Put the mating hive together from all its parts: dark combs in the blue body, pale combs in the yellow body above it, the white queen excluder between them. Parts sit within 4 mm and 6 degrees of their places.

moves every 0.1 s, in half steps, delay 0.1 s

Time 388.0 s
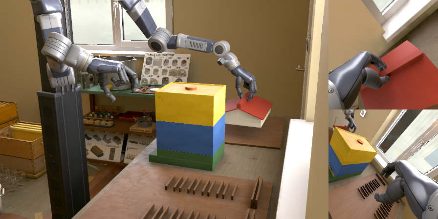C516 R468565541537593508591463518054t515512625i524581625m506581625r490541566l479539560e407560594 L588600659500600500410500544012t516465624i524438626m507438625r490458556l478458551e495544708

L487430498498518500500
L487432498498518500500
L487432498500518502500e514480520
L487428498500518502500
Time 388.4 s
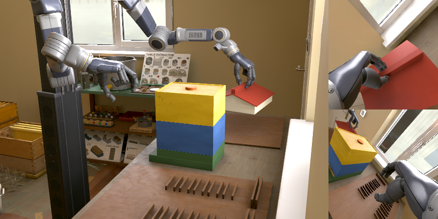C516 R468566541537593508591463518054t515512625i524581625m506581625r490541566l479539560e407560594 L586585659500600500417500556012t516465624i524438626m507438625r490458556l478458551e497541712

L483430497498520500500
L480432494498524500500
L478432494500524500500
L475432495500524500500e518474517
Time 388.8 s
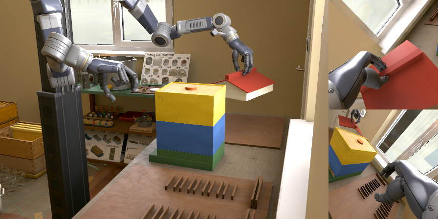C516 R468565541537593508591463518054t515512625i524581625m506581625r490541566l479539560e407560594 L582571658500600499427500569012t516465624i523438626m507438625r490458556l478458551e499537715

L472434493500524500500
L470438492500526502500
L469442490500526502500
L469446488500524500500
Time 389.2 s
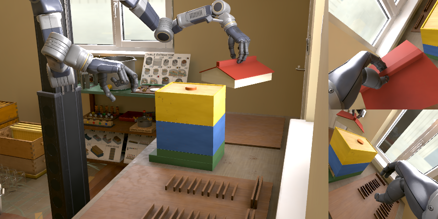C516 R468565541537593508591463518054t515512625i524581625m506581625r490541566l479539560e407560594 L576558656499600500442500582012t516465624i523438626m507438625r490458556l478458551e502532718

L467454486500524500500
L466460484500526500500
L467466476500526500500
L466468472500524500500
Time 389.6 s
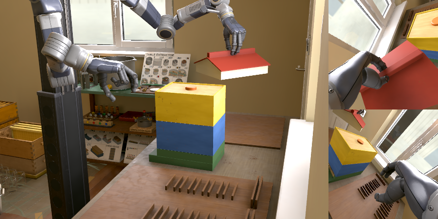C516 R468565541537593508591463518054t515512625i524581625m506581625r490541566l479539560e407560594 L570550652499600500459500591012t516465624i523438626m507438625r490458556l478458551e505530718

L461470467500524500500e515484495
L458470463500526500500
L455474460500526500500
L455480456498524502500
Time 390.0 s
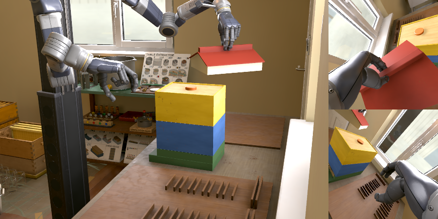C516 R468565541537593508591463518054t515512625i524581625m506581625r490541566l479539560e407560594 L562545644500600500477500597012t516465624i523438626m507438625r490458556l478458551e508527717

L457484455498524502500
L457488457500526500500
L456490453500524500500e515492481
L454494450500520500500
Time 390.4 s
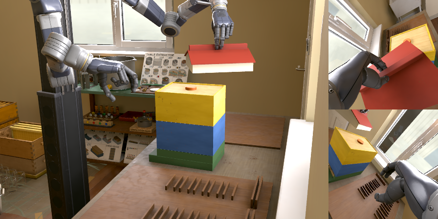C516 R468566541537593508591463518054t515512625i524581625m506581625r490541566l479539560e407560594 L554543636499600500494500600012t516465624i523438626m507438625r490458556l478458551e510527713

L455496448500520500500
L455498446500520500500
L457498447500518500500
L458498449498518500500e515494473
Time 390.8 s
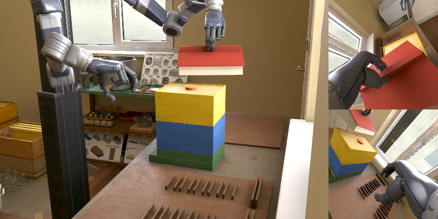C516 R468566541537593508591463518054t515512625i524581625m506581625r490541566l479539560e407560594 L543543623499600501511499599012t516465624i523438626m507438625r490458556l478458551e513526706

L458500451498518500500
L460500451500518500500
L459502449500518500500
L459504447500518500500
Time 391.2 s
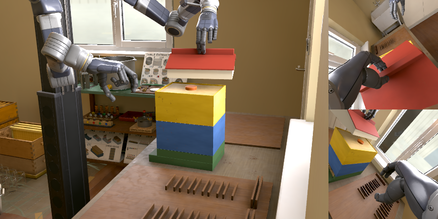C516 R468565541537593508591463518054t515512625i524581625m506581625r490541566l479539560e407560594 L536544613499600501523500597012t516465624i523438626m507438625r490458556l478458551e515526701

L461508446498514500500
L463510448498512500500
L467514456500510500500e506496466
L474516462500508498500
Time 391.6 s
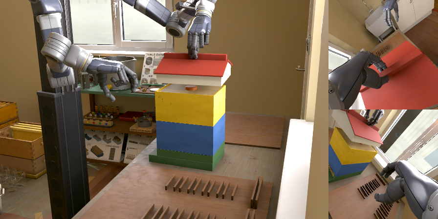C516 R468566540537593508591463518054t515512625i524581625m506581625r490541566l479539560e407560594 L527548600498600501534500594012t515465624i523439626m507438625r490458556l478458551e517525690

L482512473
L486506480498504500500
hold
L496496499
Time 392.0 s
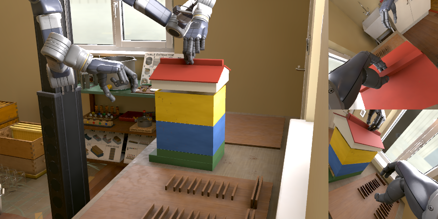C516 R468566540537593508591463518054t515512625i524581625m506581625r490541566l479539560e407560594 L525550595499600500538500593012t515465624i523439626m507438625r490458556l478458551e517526687

hold
hold
Lt505467484i498518493r500499499
hold
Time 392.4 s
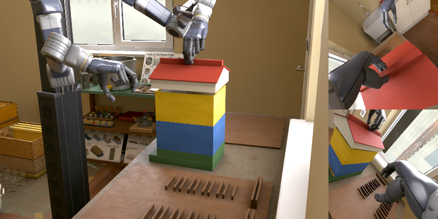C516 R468566541537593508591463518054t515512625i524581625m506581625r490541566l479539560e407560594 L525550595499600500537500593012t516465624i523439626m507438625r490458556l478458551e517526687

L499496504
hold
Li496516494m497518492
hold
